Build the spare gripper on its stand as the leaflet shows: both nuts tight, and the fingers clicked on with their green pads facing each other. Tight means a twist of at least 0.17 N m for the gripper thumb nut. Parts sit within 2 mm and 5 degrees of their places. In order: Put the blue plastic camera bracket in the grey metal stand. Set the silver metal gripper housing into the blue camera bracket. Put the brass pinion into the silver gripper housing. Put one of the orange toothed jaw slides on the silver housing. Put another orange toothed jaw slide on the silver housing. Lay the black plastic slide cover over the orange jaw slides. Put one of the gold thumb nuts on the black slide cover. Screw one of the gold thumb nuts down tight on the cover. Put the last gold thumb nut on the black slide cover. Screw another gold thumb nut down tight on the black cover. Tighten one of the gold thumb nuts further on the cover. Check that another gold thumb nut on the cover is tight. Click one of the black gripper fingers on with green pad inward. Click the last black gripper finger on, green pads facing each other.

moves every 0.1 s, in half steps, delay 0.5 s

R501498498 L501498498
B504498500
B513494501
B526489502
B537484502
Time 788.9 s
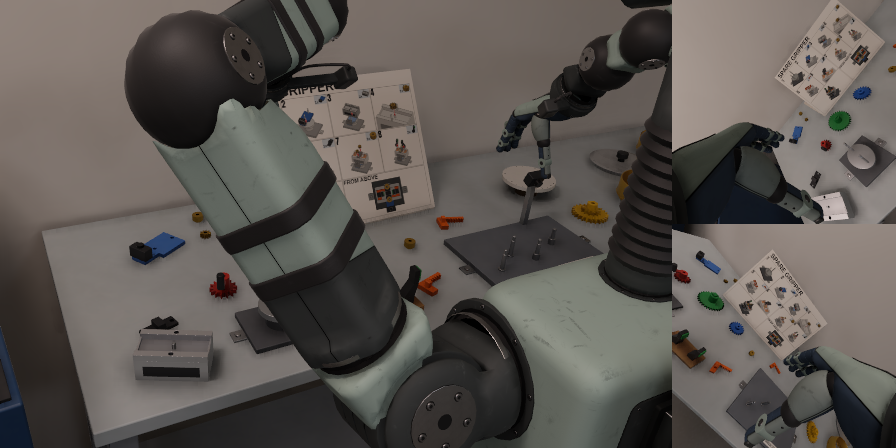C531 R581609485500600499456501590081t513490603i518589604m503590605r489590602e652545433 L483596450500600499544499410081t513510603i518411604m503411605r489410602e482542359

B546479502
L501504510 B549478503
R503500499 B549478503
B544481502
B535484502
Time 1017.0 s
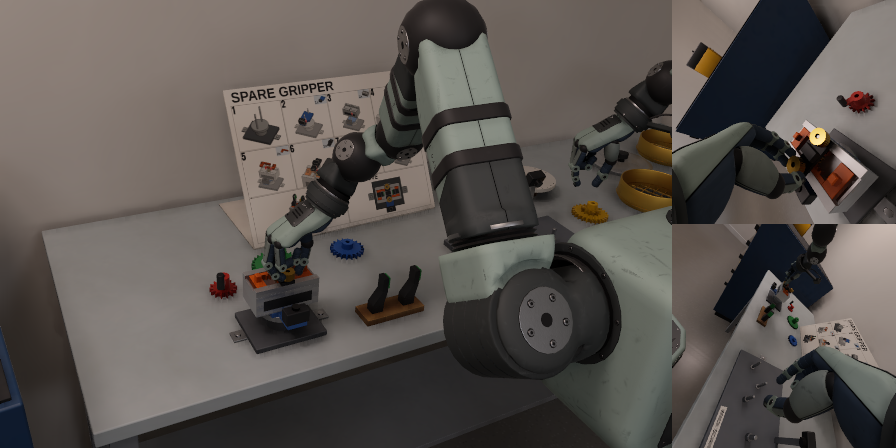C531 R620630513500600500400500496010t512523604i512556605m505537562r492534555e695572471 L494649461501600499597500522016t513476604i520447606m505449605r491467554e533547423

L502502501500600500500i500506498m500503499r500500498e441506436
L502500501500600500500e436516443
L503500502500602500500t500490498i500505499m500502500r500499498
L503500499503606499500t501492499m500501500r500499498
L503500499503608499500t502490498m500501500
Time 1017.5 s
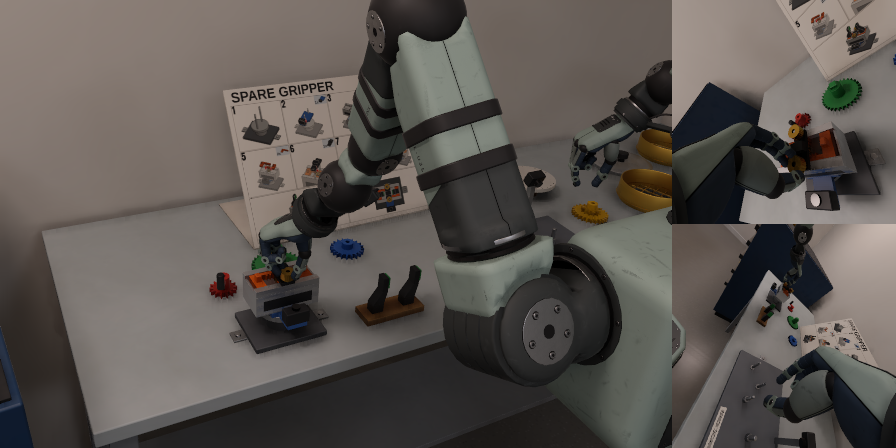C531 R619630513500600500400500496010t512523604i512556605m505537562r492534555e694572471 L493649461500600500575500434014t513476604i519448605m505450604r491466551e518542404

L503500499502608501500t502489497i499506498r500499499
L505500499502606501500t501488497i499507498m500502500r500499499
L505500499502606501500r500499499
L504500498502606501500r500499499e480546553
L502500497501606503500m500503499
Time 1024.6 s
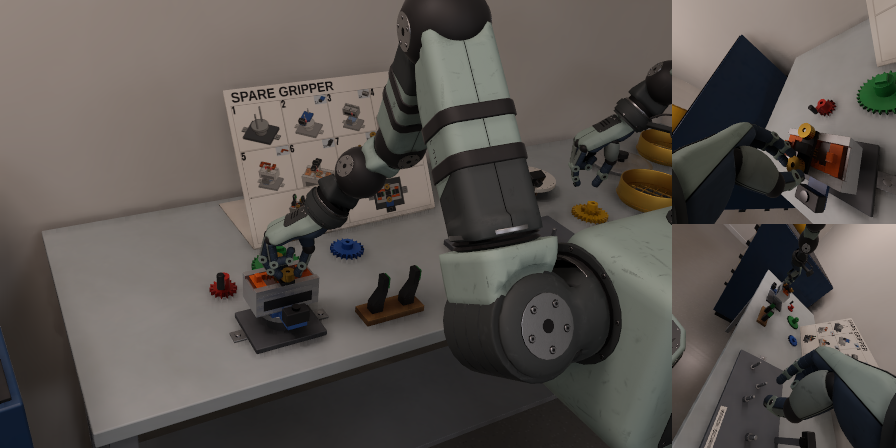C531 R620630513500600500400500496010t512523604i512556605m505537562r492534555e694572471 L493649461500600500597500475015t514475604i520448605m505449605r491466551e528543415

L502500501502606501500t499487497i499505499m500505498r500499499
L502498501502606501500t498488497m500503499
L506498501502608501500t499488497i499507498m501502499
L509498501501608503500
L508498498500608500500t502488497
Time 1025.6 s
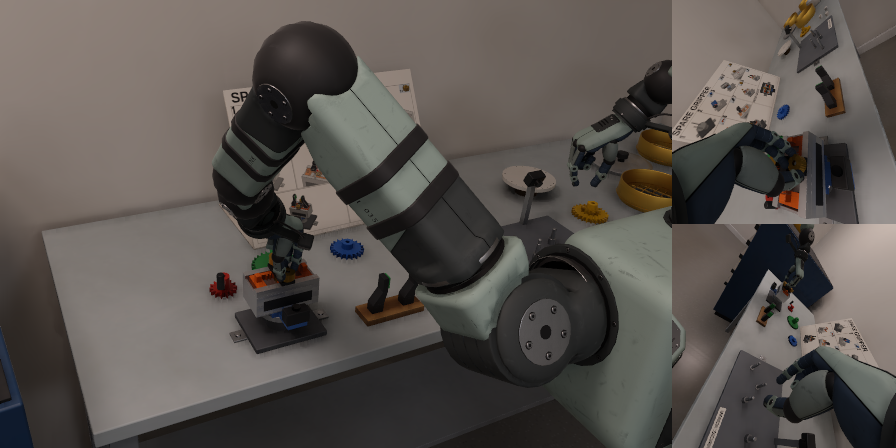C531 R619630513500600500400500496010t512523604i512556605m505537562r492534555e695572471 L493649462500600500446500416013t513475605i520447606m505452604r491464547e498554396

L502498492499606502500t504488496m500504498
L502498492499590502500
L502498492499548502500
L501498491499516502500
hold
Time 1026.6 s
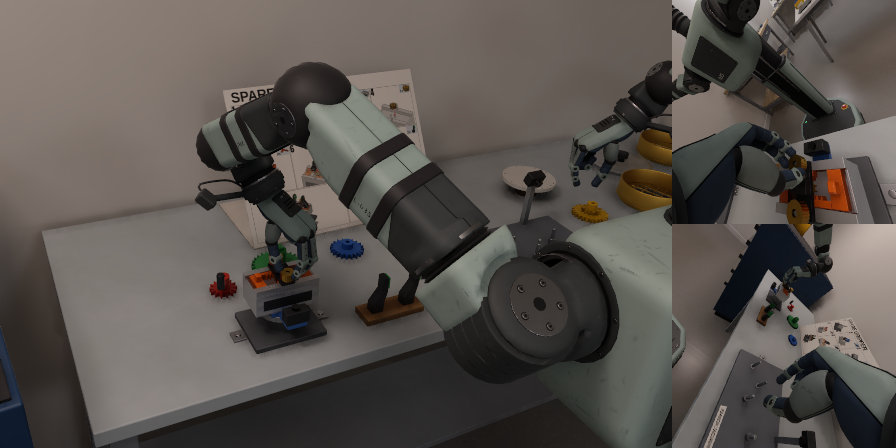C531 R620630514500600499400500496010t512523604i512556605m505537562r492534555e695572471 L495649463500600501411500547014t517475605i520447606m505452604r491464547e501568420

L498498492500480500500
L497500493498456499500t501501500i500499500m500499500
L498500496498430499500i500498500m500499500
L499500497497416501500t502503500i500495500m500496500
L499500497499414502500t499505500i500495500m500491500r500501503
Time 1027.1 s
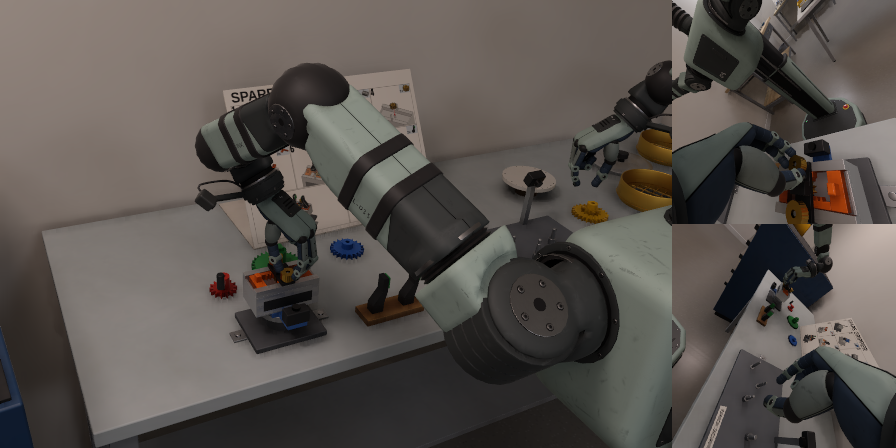C531 R620630513500600499400500496010t512523604i512556605m505537562r492534555e695572471 L495649462500600500409500542015t515477605i520446606m505451604r491464547e501568420

L500500500500414500500t498504500m501490500r500501504e490470443
L500500500500420500500t497501499m501493500r500501504
L501504498500442500500m500499501r500501505
L501506498500466500500t498499500
L500508500500482500500r500501503
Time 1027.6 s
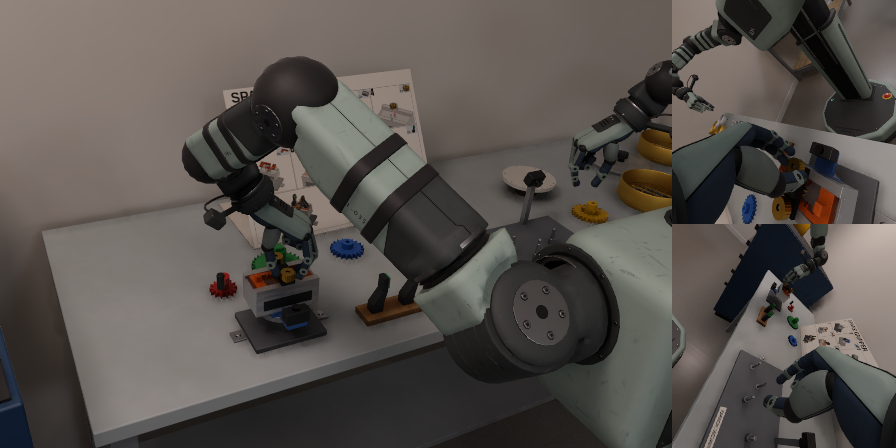C531 R619630513500600500400500496010t512523604i512556605m505537562r492534555e695572471 L494649462500600500400500493022t517479605i520443606m505447605r491464547e497564412

L498506499500490500500m500501500
L499504497
Lr500500501
L501498498500500500500
L501498498
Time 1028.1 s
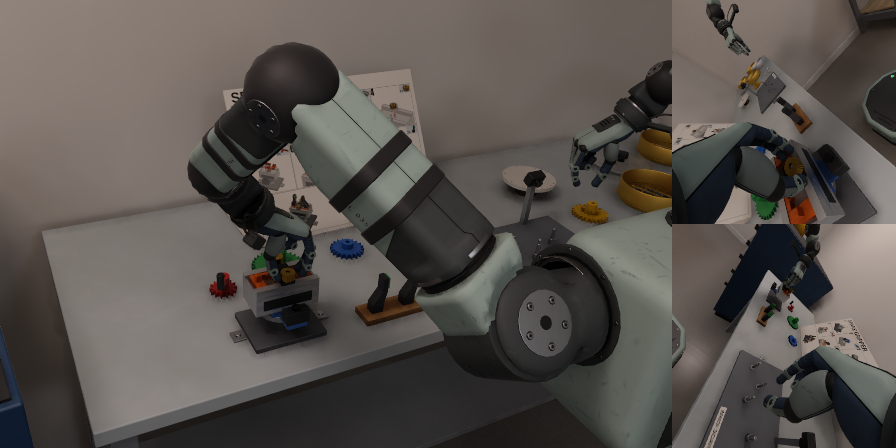C531 R619630513500600500400500496010t512523604i512556605m505537562r492534555e694572471 L494650462500600500418500442029t513481605i520440606m505440606r491466554e496558400

Lt500497500i500504500m500502500
Lt500494500i500507500m500506500
L501498498i500507500
Lt500495500i500507500m500506500
Lt500500499i500507500m500506500
Li499502499m500506499
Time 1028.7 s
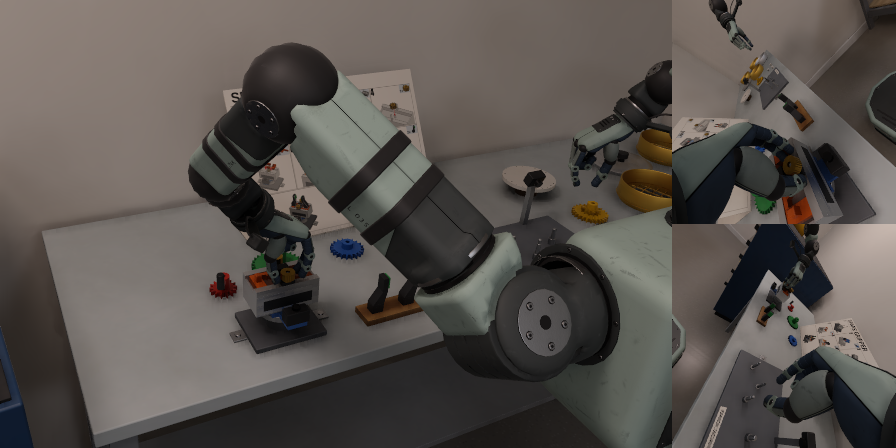C531 R619630513500600500400500496010t512523604i512556605m505537562r492534555e695572471 L494651462500600500420500440028t513481605i520440606m505440606r491466556e496558400

Lt500494499i499505499m500502499
Lt501484496i498508497m500504497r500500498
L499498497500502500500t502476493i498512496m499508496
L501498498502514501500t503474491i498513495m499510495r500500497
L501498498502528501500
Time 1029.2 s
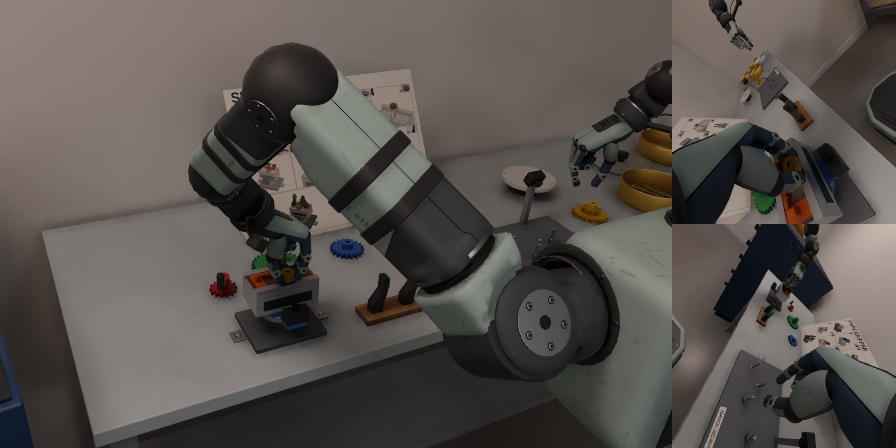C531 R619630513500600500400500496010t512523604i512556605m505537562r492534555e695572471 L494651462500600500420500440017t513478605i521448606m505448606r491466556e496558400

L501498498500534500500i497513495r500500498
L503498499500536500500r500500498
L503498499500536500500r500500498
L501498498500536500500
L501498498500536500500t501476491r500499498
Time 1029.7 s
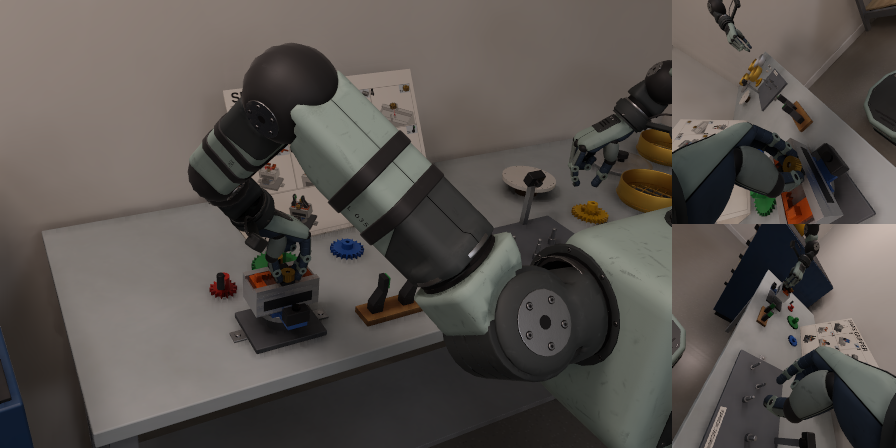C531 R619630513500600500400500496010t512523604i512556605m505537562r492534555e695572471 L494651462500600500416500446013t512476605i521450606m504449605r491466553e496559402

L501498498502536501500
L501498498502536501500
L501498498500536500500t499476491r500499498
L501498498500536500500
L501498498500536500500
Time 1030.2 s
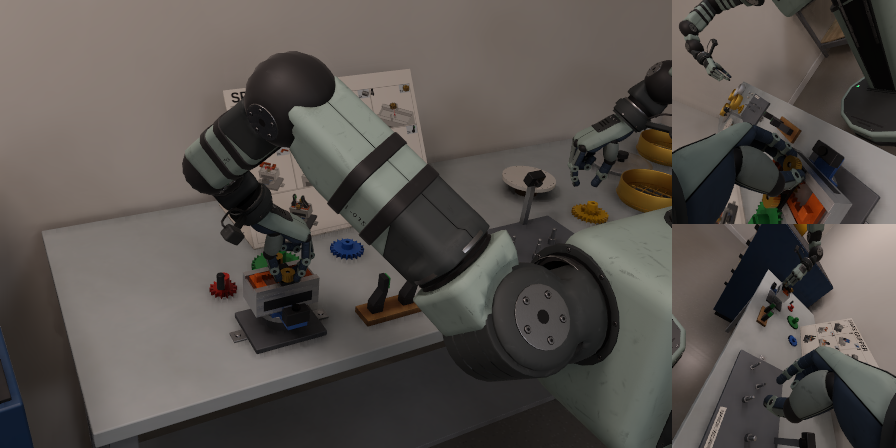C531 R619630513500600500400500496010t512523604i512556605m505537562r492534555e695572471 L494651462500600500403500476013t514475605i520449606m504450605r491466550e496563408

L503498499502536501500
L504498498502532501500
L502498497500520500500t498477491m501508497r500499499
hold
L501498498500502500500
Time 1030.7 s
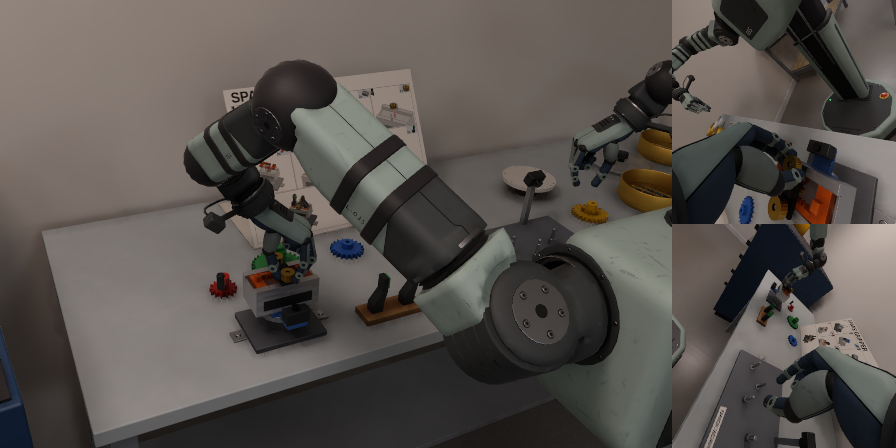C531 R619630513500600500400500496010t512523604i512556605m505537562r492534555e695572471 L494651462500600500400500509013t515475605i520449606m504450605r491465548e498566415

hold
Lt497482494i498511496m499506497
L502498497500496500500t499494498i499504499m500502499
L502498497500492500500t500501500i500499500m500499500
L500498496500490500500
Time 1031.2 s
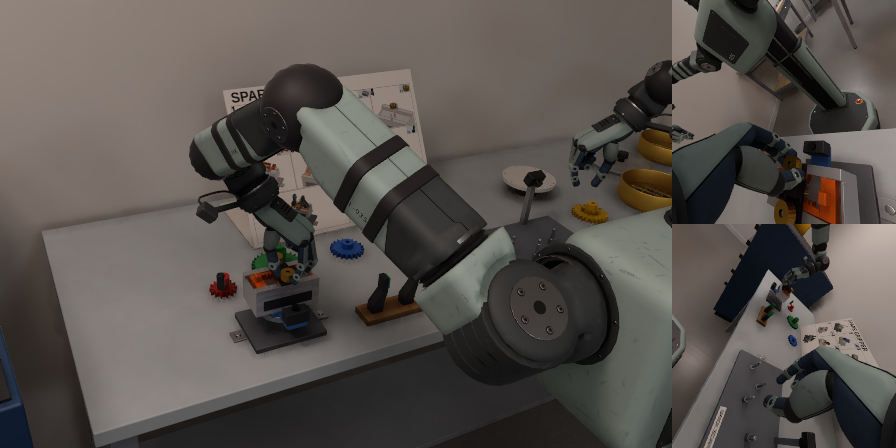C531 R619630513500600500400500496010t512523604i512556605m505537562r492534555e695572471 L494651462500600500404500528013t515475605i520449606m506450605r491464547e499568418

L500498496500486500500i500499500m500499500
L499498497500484500500t500500499i500499500m500499500
L499498497500476500500t500502500i500497500m500497500
L501498498500446500500t499505499i500493499m500492499r500501503
L501500498500416500500t499506500r500502505
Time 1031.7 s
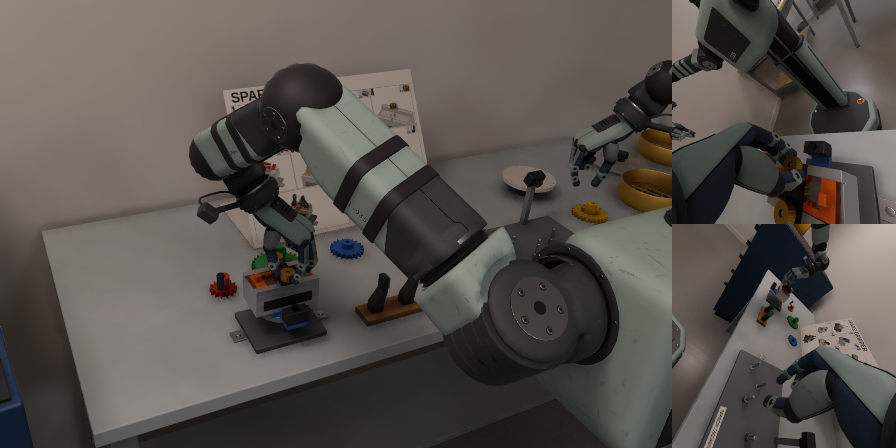C531 R619630513500600500400500496010t512523604i512556605m505537562r492534555e695572471 L494651462500600500403500524017t515478605i520448606m505449605r491464547e499567417

L499500497501400498500t498503500m500495500r500502505
L499498497501402498500t499499500r500501505e492466432
L499498497500438500500t499498500r500501504
hold
hold
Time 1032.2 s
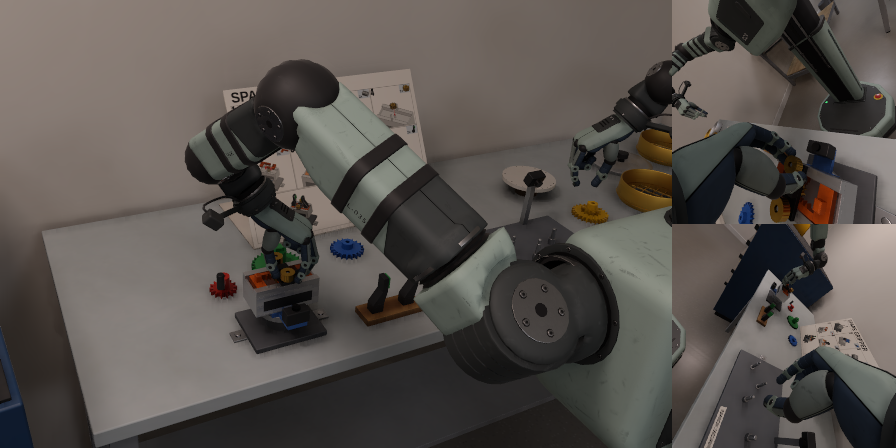C531 R619630513500600499400500496010t512523604i512556605m505537562r492534555e695572471 L494650462500600500400500492025t514481604i520443606m505443605r491464548e497563409

L500500500500500500500r500500501
hold
Lt500498500i500502500m500502500
L502498497t500495500i500505500m500505500
Li500505500m500505500
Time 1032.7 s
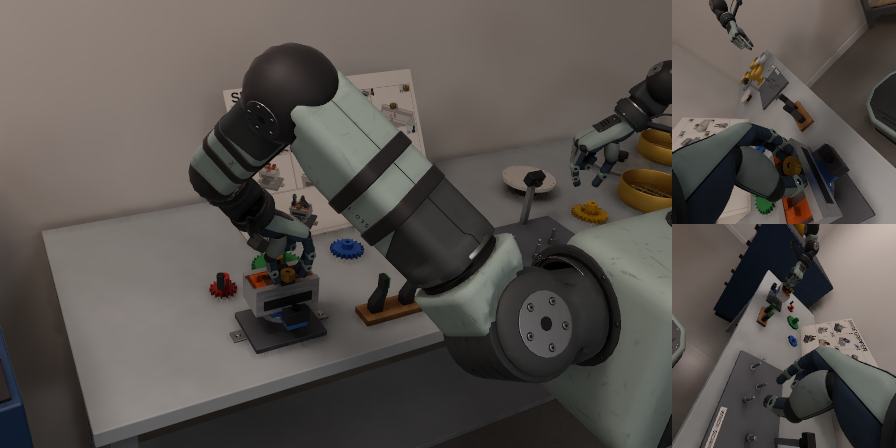C531 R620630513500600500400500496010t512523604i512556605m505537562r492534555e695572471 L494650462500600500420500440029t513481605i520440605m505440605r491466555e496558400

Lt500495500i499505500m500505500
Lt499500500i499506500m500505500
Li500505500m500505500
L501498498500504500500i500506500m500505500
L501500498500516500500t500494499i500503499m500502499
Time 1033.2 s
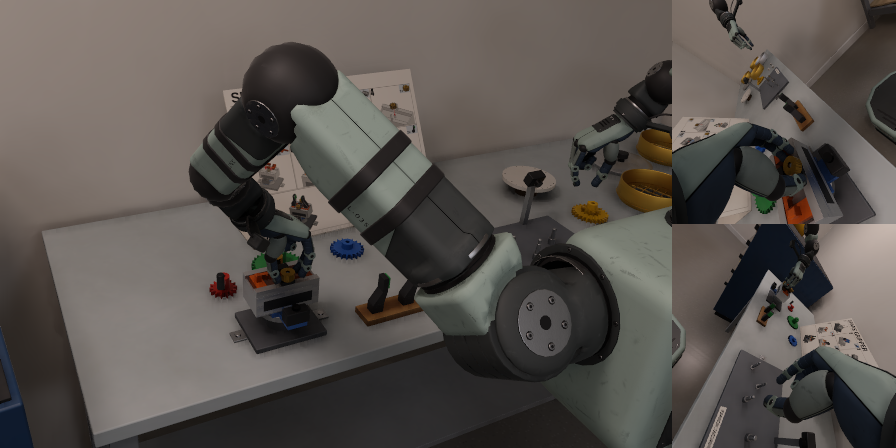C531 R619630513500600500400500496010t512523604i512556605m505537562r492534555e695572471 L494650462500600500420500440025t513480605i520442605m505442605r491466555e496557400

L499500497500528500500t501483495i499506497m499505497r500500498
L499498497502534501500t503474491i498510496m499509495
L499498497502536501500t503473490i498512495m499510495r500500497
L501498498500536500500i497513495m500511495
L503498499500534500500t501476491i497514495r500500498
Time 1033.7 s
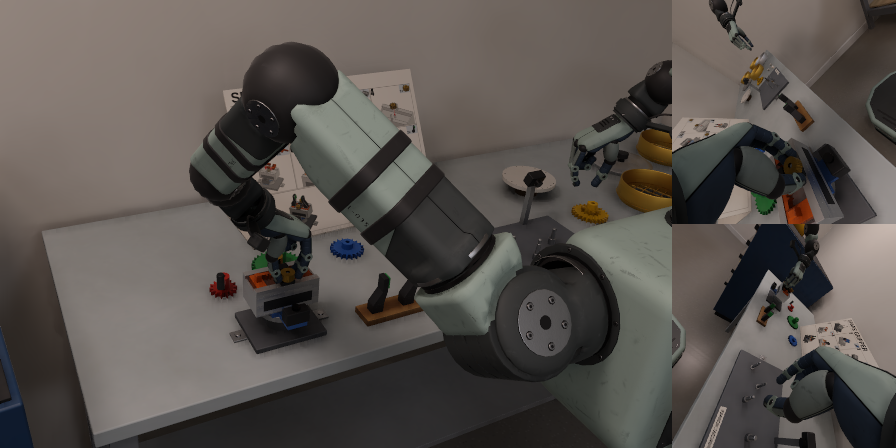C531 R620630513500600500400500496010t512523604i512556605m505537562r492534555e695572471 L494650462500600500419500442018t513479605i520449606m506449606r491466555e496558401

L504498498500536500500r500500498
L502498497500536500500t499476491r500500498
L502498497500536500500
L502498497502536501500t496475490m500508496r500499498
L500498496502536501500
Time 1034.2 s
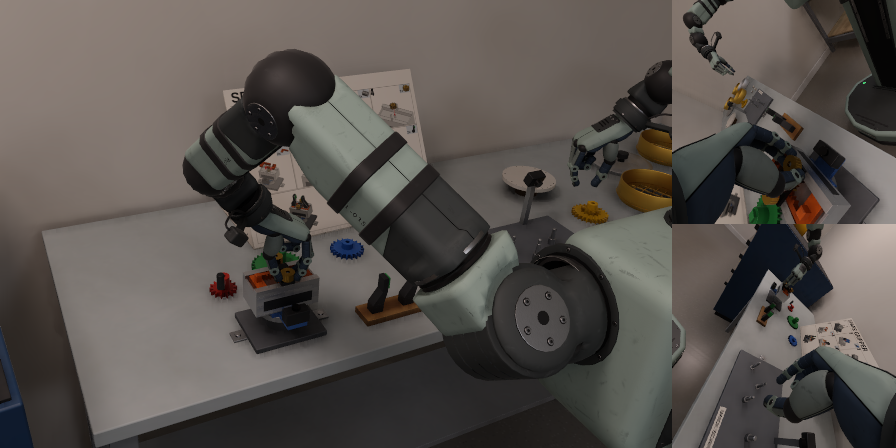C531 R619630513500600500400500496010t512523604i512556605m505537562r492534555e695572471 L494651462500600500405500470013t515475604i520449605m505450605r491466552e496562407

L500498496500536500500
L500498496500536500500t494476490r500499498
L502498497500534500500
L502498497500522500500
hold
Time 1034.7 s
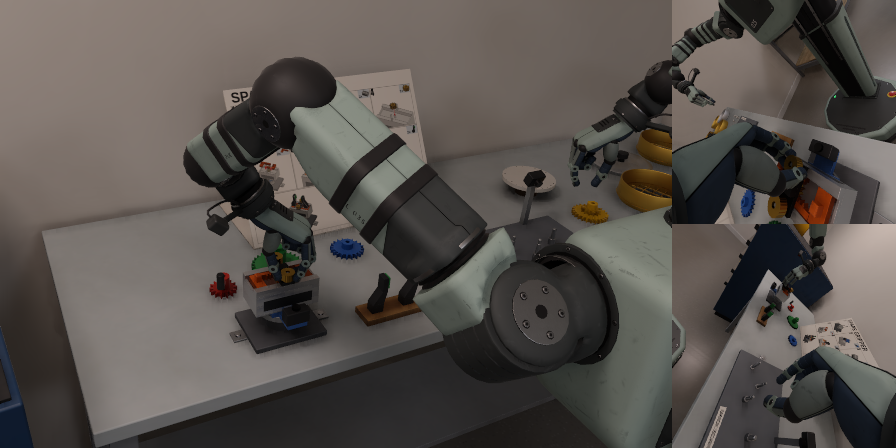C531 R619630513500600500400500496010t512523604i512556605m505537562r492534555e695572471 L494650462500600500400500499013t518475605i519449606m505451604r491466550e497564412

Lt493476490r500499499
L500498496
Lt494482494i499511496m500506498
L500498496500496500500t498494498i500504499m500502499
L500498496500492500500t500501500i500499500m500500499r500501501
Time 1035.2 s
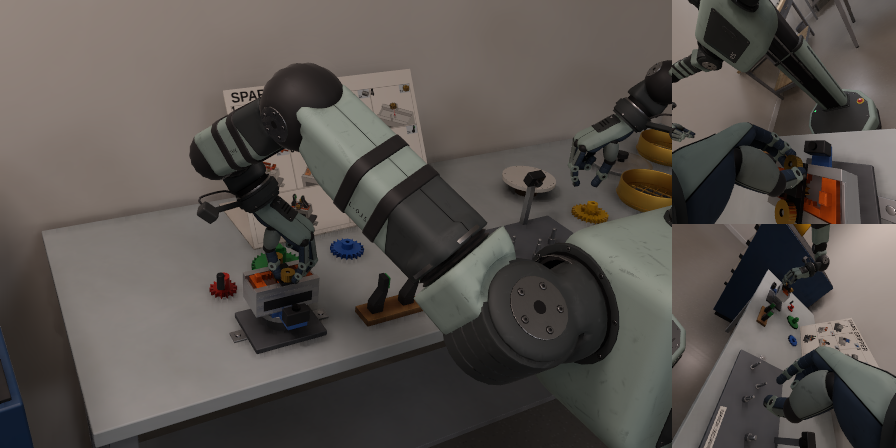C531 R619630513500600500400500496010t512523604i512556605m505537562r492534555e695572471 L494651462500600500404500528013t518475604i519448606m505451604r491465547e499567417

L500498496500490500500m500499500
L499498495500488500500i499499500m500499500
L500500496500484500500t499500500i500499500m500499500
L500500496500476500500t500502500i500497500m500497500
L499498497500446500500t498506500i500493500m500491500r500501502
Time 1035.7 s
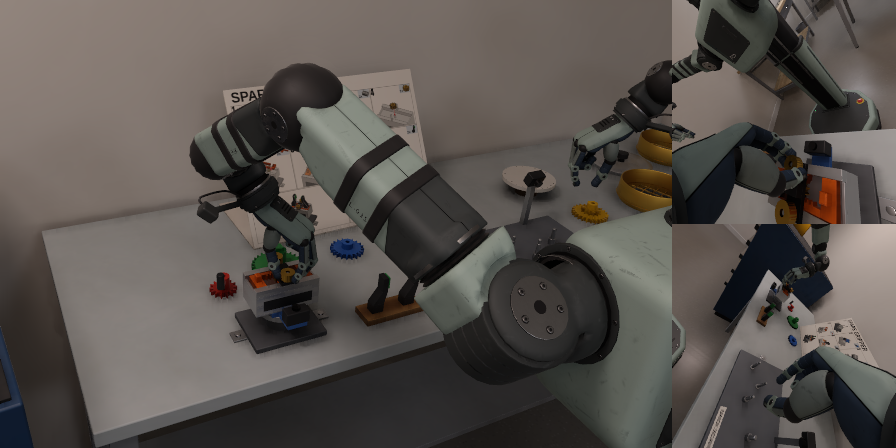C531 R620630513500600500400500496010t512523604i512556605m505537562r492534555e695572471 L494650462500600500403500526014t518476604i520448606m505451605r491464546e499567417

L499498497500416500500t497505499m500490500r500501504
L499498497501400498500t496502499m500494500r500502505
L501498498501404498500t497499500i501499500r500501505e493466435
L501498498500438500500r500500504
L500500500500476500500
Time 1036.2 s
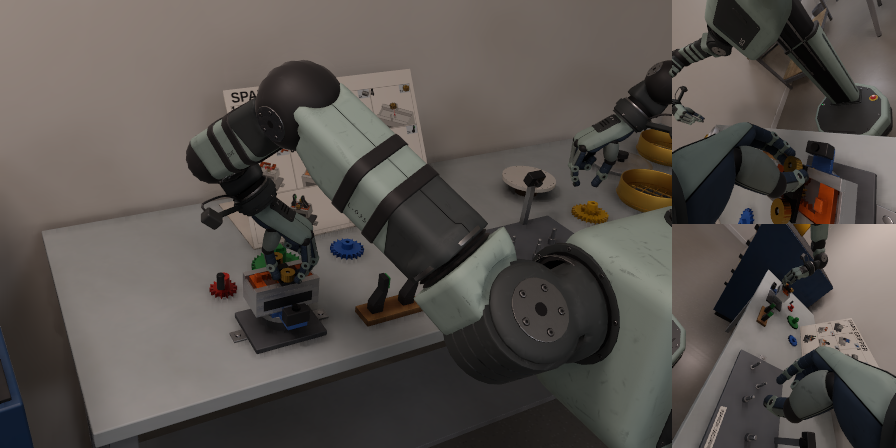C531 R619630513500600499400500496010t512523604i512556605m505537562r492534555e695572471 L494650462500600500400500501023t517480605i519444606m505446605r491465548e497565412

hold
L500500500
hold
hold
hold
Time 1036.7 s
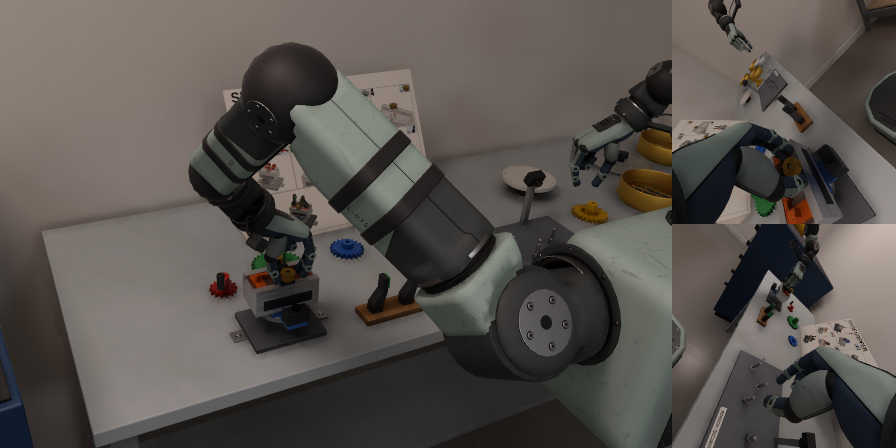C531 R620630513500600500400500496010t512523604i512556605m505537562r492534555e695572471 L494650462500600500420500440029t513482605i520440606m505440605r491466555e496557400

L502498497
hold
L501498498
hold
hold
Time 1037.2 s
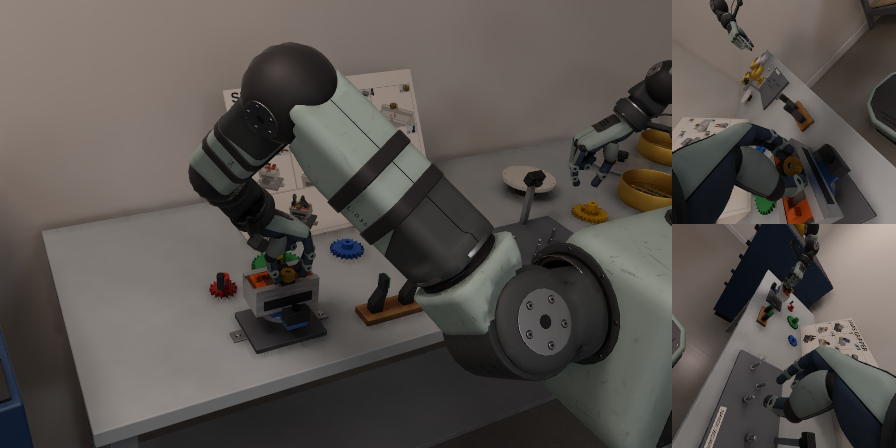C531 R620630513500600500400500496010t512523604i512556605m505537562r492534555e695572471 L494650462500600500420500440029t513481605i520440606m505440605r491466555e496557400

Lt499496500i500506500m500502501
Lt499495500i500507500m500504501
Lt500495500i500508499m500504500
Lt500500499i500508500m500506500
Lt500501500i500507500m500506500
L501500498502502501500i500502500m500505500
L499500497502514501500i499500499m500506500
L499500497500528500500m500506500
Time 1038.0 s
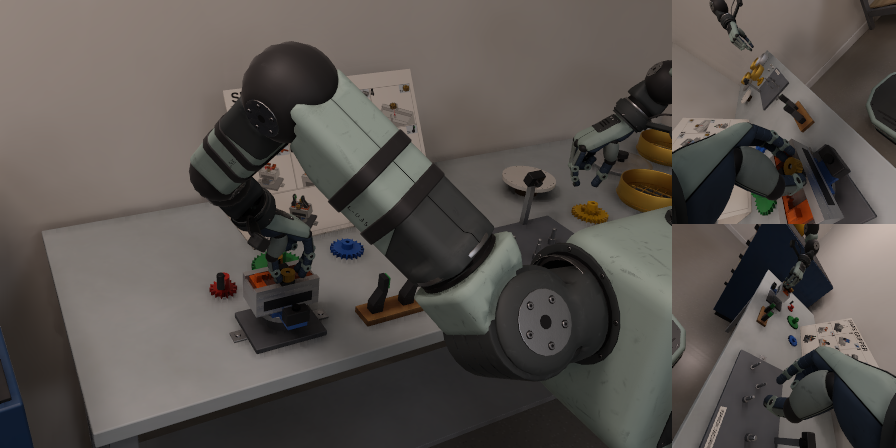C531 R619630513500600500400500496010t512523604i512556605m505537562r492534555e695572471 L494650462500600500420500440024t513479605i520444606m505441606r491466555e496557400

L499500497500534500500t500493499i499506499m500502499
L499500497499536502500t501482495i498511497m499506496r500500499
L499498497499536502500t502473490i497516494m499511493r500500497
L499498497500536500500t502475491
L499498497500536500500t500480493i498514494m500508496
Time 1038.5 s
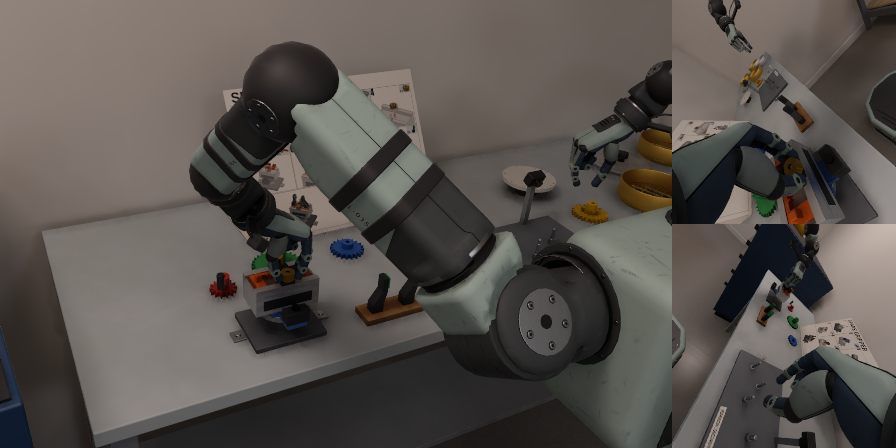C531 R620630513500600500400500496010t512523604i512556605m505537562r492534555e695572471 L494650462500600501417500444018t513480605i520450606m505449606r491466555e496558400

L500498496500536500500t499477492i498516494m500509496r500500498
L500498496500536500500t498475490i497518492m500510495r500500498
L500498496502536501500t498474489r500500498
L500498496502536501500r500499498
L501498498502536501500t496474490r500499498
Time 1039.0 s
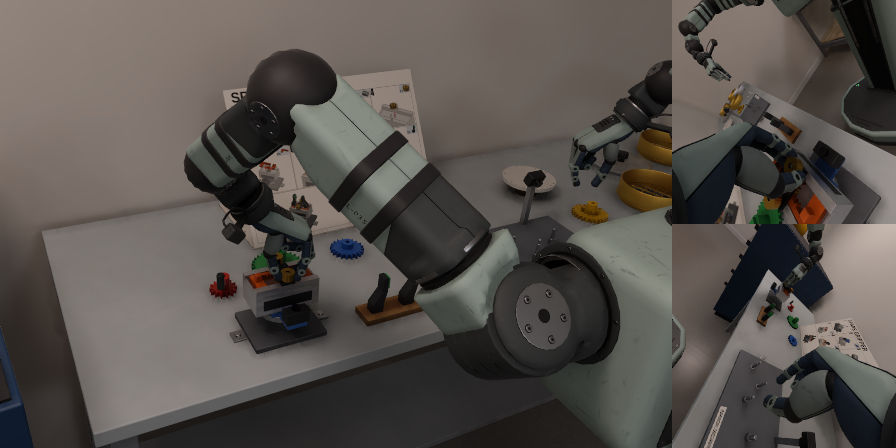C531 R620630513500600500400500496010t512523604i512556605m505537562r492534555e695572471 L494650462500600500404500473014t515477604i519450606m505451604r491466553e496561407

L500498500500536500500
L500498500500534500500t493475490r500499498
L500498500500522500500
hold
Lt490475489r500499499
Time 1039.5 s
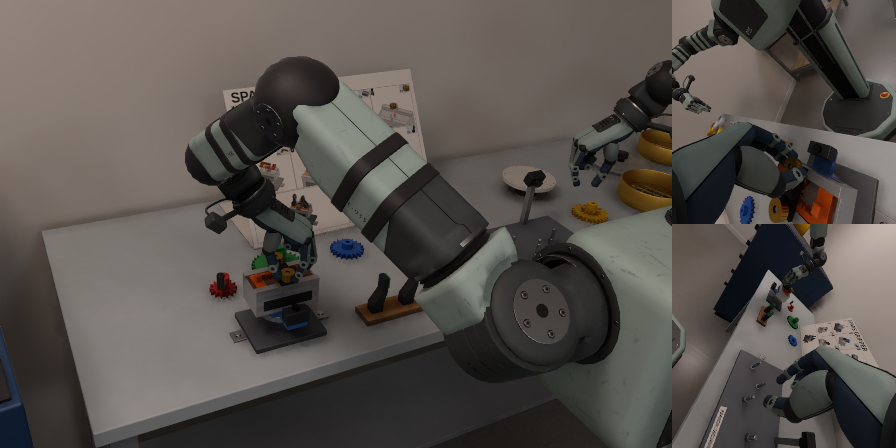C531 R620630513500600500400500496010t512523604i512556605m505537562r492534555e695572471 L494650462500600500400500505012t518476604i520451606m505451605r491466550e498565413

L499498497502502501500
hold
hold
L499498497500496500500t495480493i498513495m500507497
L499498497500492500500t498493498i499505498m500502499
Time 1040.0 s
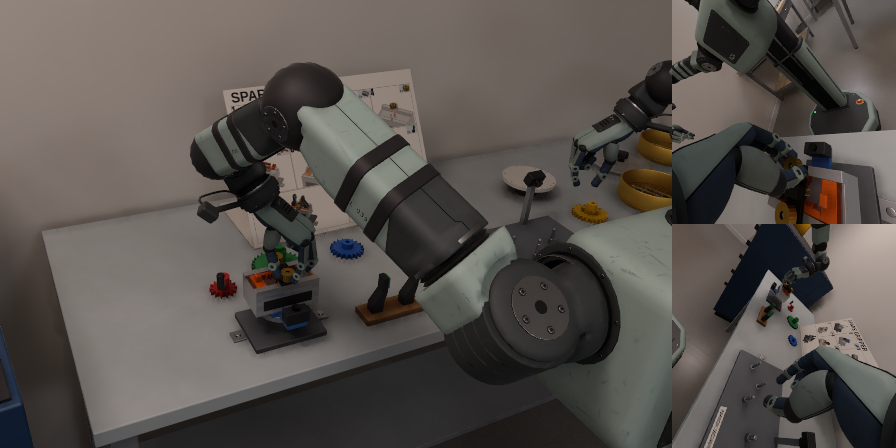C531 R619630513500600500400500496010t512523604i512556605m505537562r492534555e695572471 L495650462500600500404500527012t518476604i520450606m505452604r491464547e499567417

L499498497500490500500t501500500i499500500m500499500
L500498496500488500500t500501500i499499500
L500498496500484500500
L499500497500476500500t499500500i500499500m500499500
L499500497500448500500t500502500i500497500m500497500
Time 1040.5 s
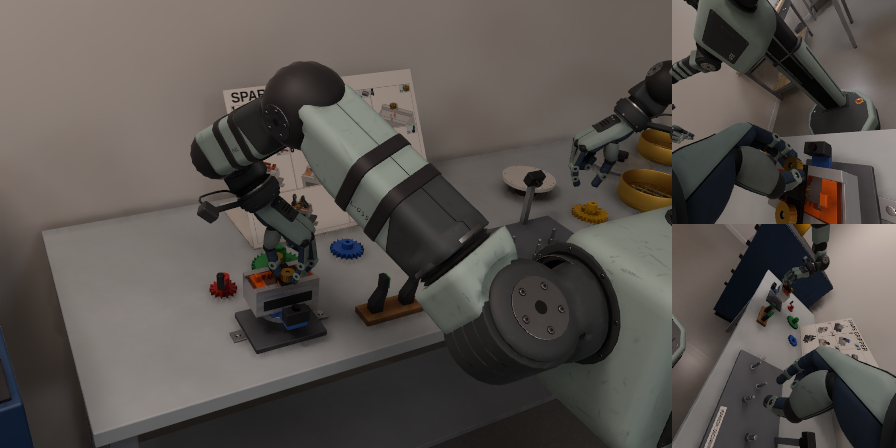C531 R620630513500600500400500496010t512523604i512556605m505537562r492534555e695572471 L494650462500600500403500526013t515477604i521450606m505451605r491463547e499567417

L501498498500416500500t499506500i500492499m500492500r500501503
L501498498501398498500t498506500i500491499m500491500r500501504
L499498497501404498500t498503500i500494499m500494500r500501504e492468432
L499498497501438498500t498499500i500498500r500501505
Lt499497500i500501500
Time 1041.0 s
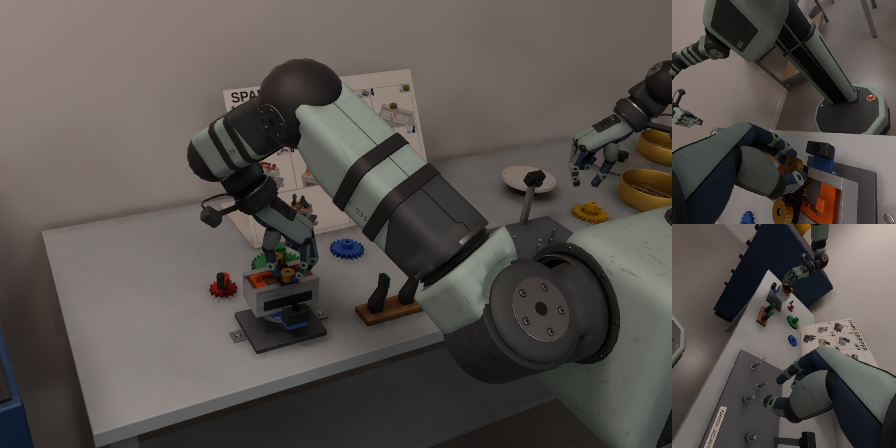C531 R620630513500600500400500496010t512523604i512556605m505537562r492534555e695572471 L494650462500600500400500508018t515479605i520448606m505449605r491463547e498564412

Lr500501504
hold
L501500498
hold
L502500497500500500500
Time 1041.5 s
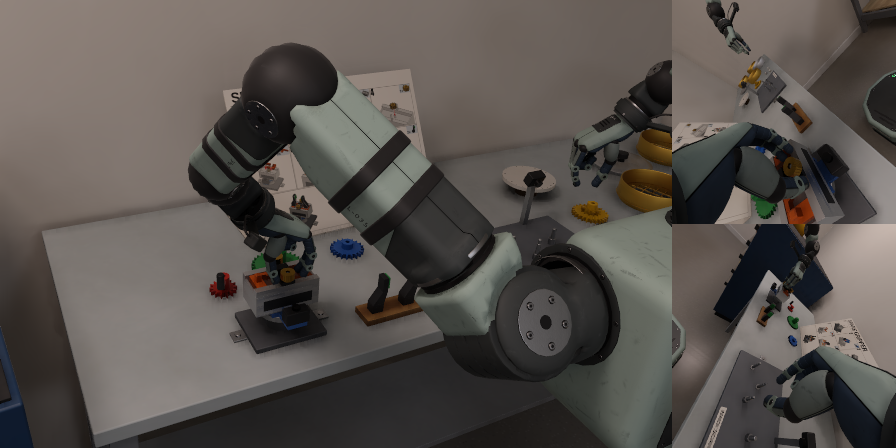C531 R620630513500600500400500496010t512523604i512556605m505537562r492534555e695572471 L494650462500600500419500441031t513484605i520439605m505440605r491465551e496557400

hold
hold
hold
Lt499496500i500503500m500503500
L499500497t499495500i500505500m500505500
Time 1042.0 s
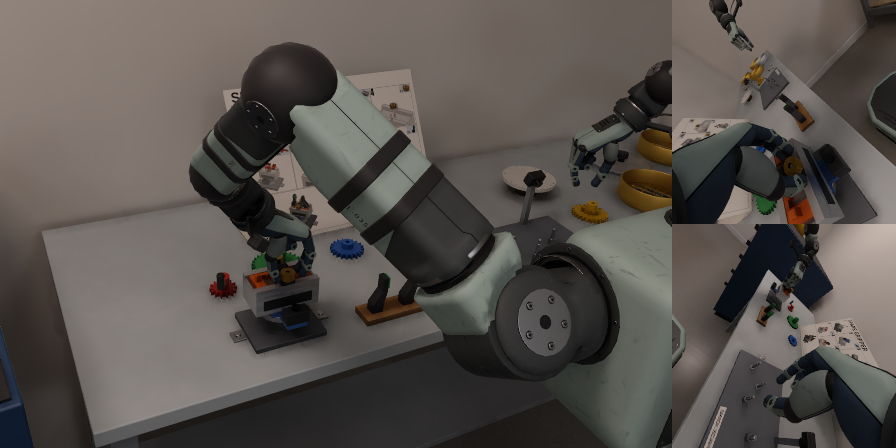C531 R619630513500600500400500496010t512523604i512556605m505537562r492534555e695572471 L494650462500600500420500440028t513481605i520440605m505440605r491466555e496557399

Lt500495500i500505500
Lt500500499i500505500m500505500
Lt500501500i500505500m500505500
L501498498500502500500i500505500m500505500
L501498498500514500500i500506500m500505500
L501498498499528502500t501494499i499503499m500502499
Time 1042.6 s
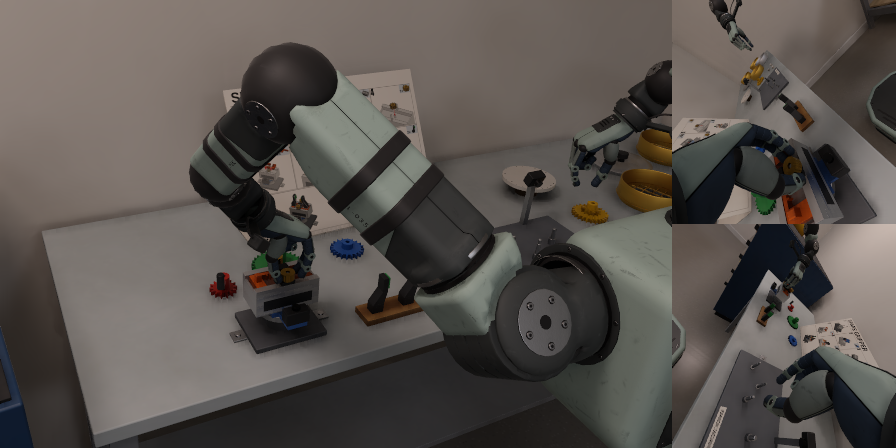C531 R619630513500600500400500496010t512523604i512556605m505537562r492534555e695572471 L494651462500600500420500440021t512478605i520445605m505444605r491466555e496558400

L499500497499536502500t502483495i498507497m500506496r500500498
L499500497500536500500t502474491i497511495m499510494
L499498497500536500500t502473489i498513494m499511494r500500498
L501498498502536501500i498515494m500512495r500500498
L501498498502536501500r500500498
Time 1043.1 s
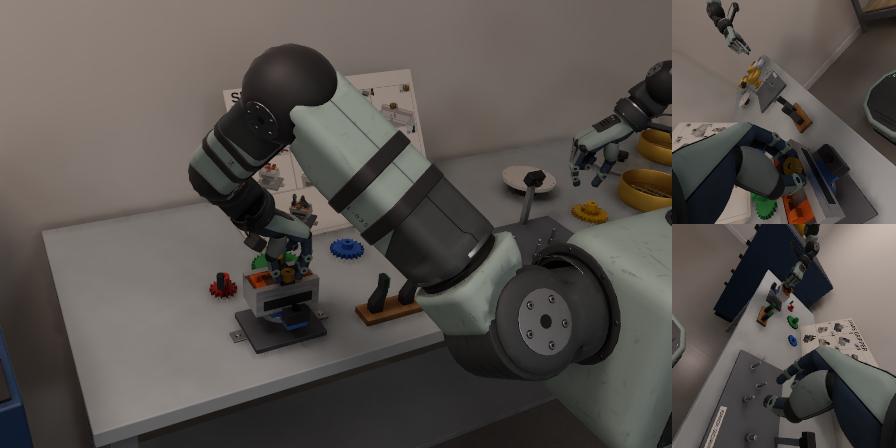C531 R620630513500600500400500496010t512523604i512556605m505537562r492534555e695572471 L494650462500600500414500449017t513479605i520450606m505449606r491466555e496558402

L502498497500536500500t499475490m500511495r500500498
L503498495500536500500t497475490r500500498
L501498494500536500500
L500498496500536500500t494474490m500509496r500499498
L500498496500536500500
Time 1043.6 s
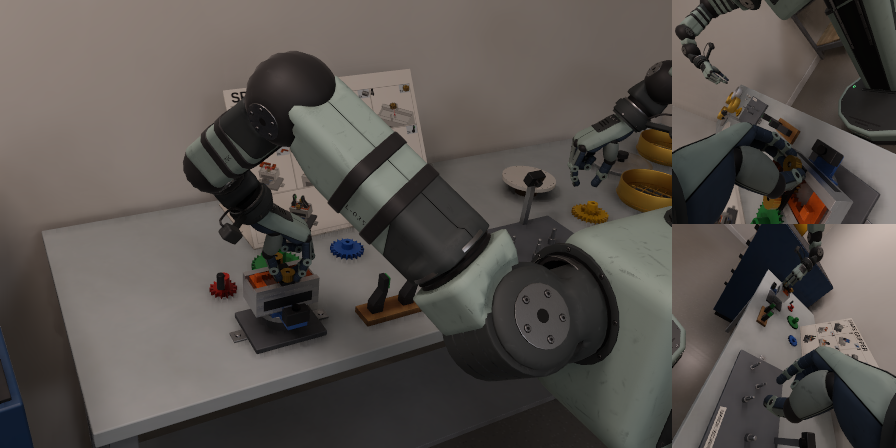C531 R619630513500600500400500496010t512523604i512556605m505537562r492534555e695572471 L494651462500600500403500476013t516475604i521449605m505451604r491466552e496561407

L500498496500536500500
L500498496500534500500t492475489r500499498
L501498494500522500500
L501498494500510500500t489475489r500499498
hold
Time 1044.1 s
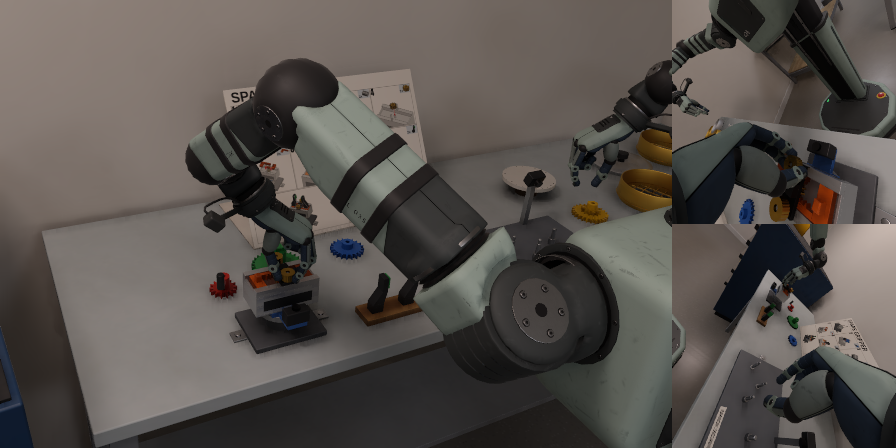C531 R619630513500600500400500496010t512523604i512556605m505537562r492534555e695572471 L494651462500600500400500509012t519475604i521449605m505452604r491465550e498565413

hold
L500498500502496501500t496481493i498510496m499508496
L500498500500492500500t498493498i499502499m500504498
L500498500500490500500t502500500i500499500m500501500
L500498500500488500500t501501500i500499500m500501500
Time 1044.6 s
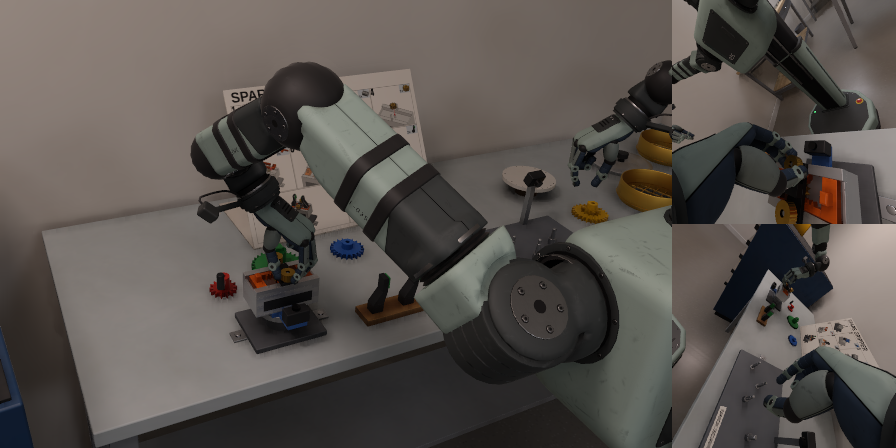C531 R619630513500600500400500496010t512523604i512556605m505537562r492534555e695572471 L494651462500600500404500528012t518475604i521451605m506451605r491464547e499567417

L501498498500484500500t500501500i500499500m500500499
L499500497500476500500i500499500m500500499
L499500497500446500500t500502500i500497500m500498500
L501498498500414500500t498506500i500491500m500492500r500501503
L499498497500400500500t495507500i499491500m500490500r500502505
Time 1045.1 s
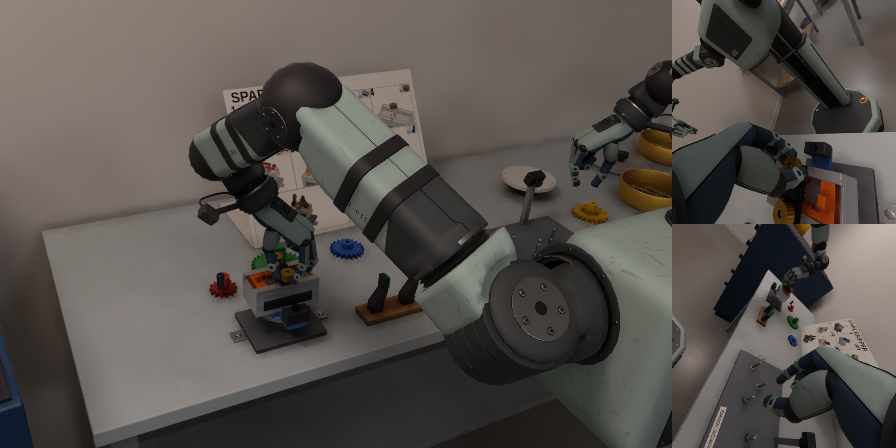C531 R620630513500600500400500496010t512523604i512556605m505537562r492534555e695572471 L494650462500600500402500521015t520477604i521449605m506449606r491464547e498567416

L499498497501404498500t495503500i499495500m500494500r500502506
L499500497501438498500t496499500r500501505e495482457
hold
Lr500500502
Lt499499500
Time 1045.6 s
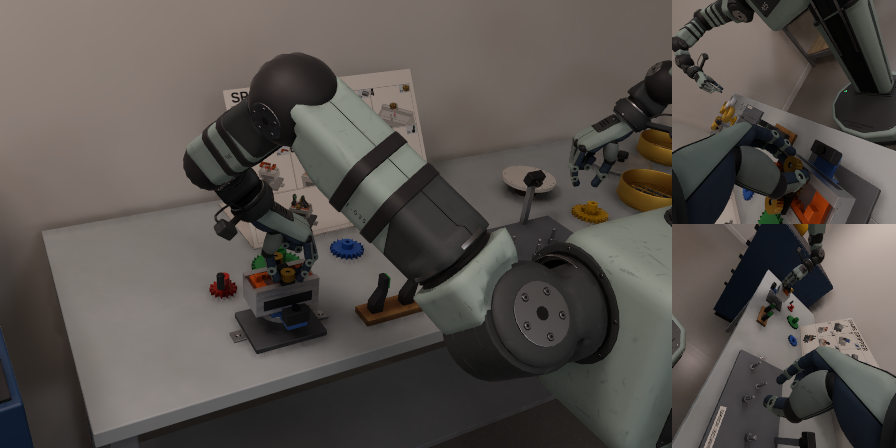C531 R619630513500600500400500496010t512523604i512556605m505537562r492534555e695572471 L494650462500600500407500464028t517482604i521441605m506442605r491465549e497560406

L501498498r500500501
hold
hold
L501498498
hold
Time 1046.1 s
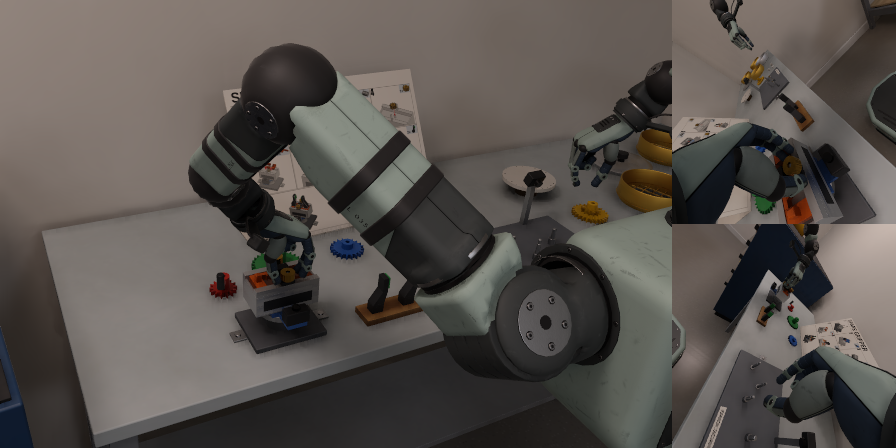C531 R619630513500600500400500496010t512523604i512556605m505537562r492534555e694572471 L494651462500600500420500440029t514481604i520440605m506440605r491466554e496558400

L501498498
hold
hold
Lt500497500i500504500m500504500
Lt500495500i500505500m500505500
Li500505500m500505500
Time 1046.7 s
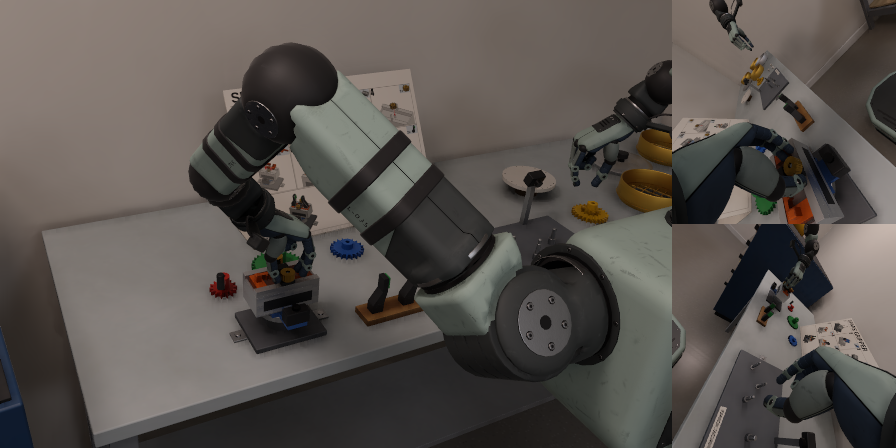C531 R619630513500600500400500496010t512523604i512556605m505537562r492534555e695572471 L494650462500600500420500440029t513481604i520440605m506440605r491466555e496558400

Lt499500500i500506500m500506500
Lt500501500i500505500m500505500
L501498498500502500500i500506500m500506500
L501498498499514502500i500506500m500501500
L499500497501528503500t500494499i499503499m500503499
L499500497502534501500t501483495i498507497m499507496r500500498
